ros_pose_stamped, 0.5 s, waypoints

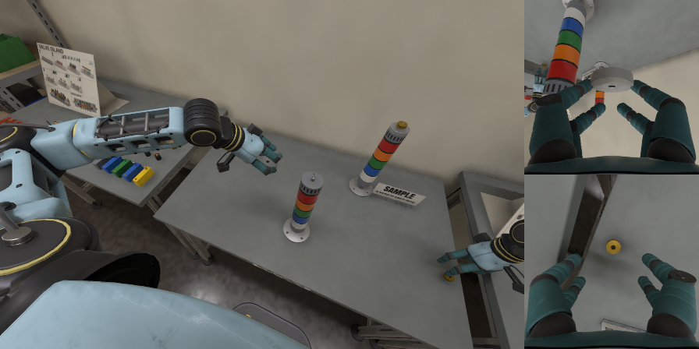R 515 -453 74, 1 0 -100, -46 89 -1, 80, tips 19 -48 131, 19 48 131, -19 48 131, -19 -48 131. L 475 161 324, 53 -44 -72, 63 78 -1, 48, tips 18 32 131, 19 -32 131, -19 -16 128, -19 16 128. Base. Camera 123 31 710, 57 26 -78, 41 -91 0
right_pose: {position: {x: 0.5145, y: -0.4531, z: 0.0744}, orientation: {x: -0.236, y: 0.972, z: -0.003, w: 0.002}}
right_gripper: {position: 0.0801}
right_thumb: {thumb_x: 0.0188, thumb_y: -0.0480, thumb_z: 0.1313}
right_index: {index_x: 0.0186, index_y: 0.0484, index_z: 0.1310}
right_middle: {middle_x: -0.0186, middle_y: 0.0477, middle_z: 0.1312}
right_ring: {ring_x: -0.0186, ring_y: -0.0476, ring_z: 0.1309}
left_pose: {position: {x: 0.4750, y: 0.1612, z: 0.3240}, orientation: {x: 0.308, y: 0.876, z: -0.128, w: 0.350}}
left_gripper: {position: 0.0478}
left_thumb: {thumb_x: 0.0181, thumb_y: 0.0321, thumb_z: 0.1305}
left_index: {index_x: 0.0186, index_y: -0.0319, index_z: 0.1308}
left_middle: {middle_x: -0.0186, middle_y: -0.0163, middle_z: 0.1284}
left_ring: {ring_x: -0.0186, ring_y: 0.0158, ring_z: 0.1281}
base: {forward: 0.0000, left: 0.0000, turn_left: 0.000}

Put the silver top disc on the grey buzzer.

right_pose: {position: {x: 0.5145, y: -0.4533, z: 0.0743}, orientation: {x: -0.236, y: 0.972, z: -0.003, w: 0.002}}
right_gripper: {position: 0.0799}
right_thumb: {thumb_x: 0.0188, thumb_y: -0.0481, thumb_z: 0.1313}
right_index: {index_x: 0.0186, index_y: 0.0478, index_z: 0.1305}
right_middle: {middle_x: -0.0186, middle_y: 0.0478, middle_z: 0.1316}
right_ring: {ring_x: -0.0186, ring_y: -0.0474, ring_z: 0.1314}
left_pose: {position: {x: 0.4810, y: 0.0957, z: 0.3811}, orientation: {x: 0.332, y: 0.867, z: -0.137, w: 0.345}}
left_gripper: {position: 0.0331}
left_thumb: {thumb_x: 0.0182, thumb_y: 0.0226, thumb_z: 0.1292}
left_index: {index_x: 0.0186, index_y: -0.0172, index_z: 0.1282}
left_middle: {middle_x: -0.0186, middle_y: -0.0167, middle_z: 0.1285}
left_ring: {ring_x: -0.0186, ring_y: 0.0162, ring_z: 0.1282}
base: {forward: -0.0001, left: -0.0001, turn_left: 0.000}
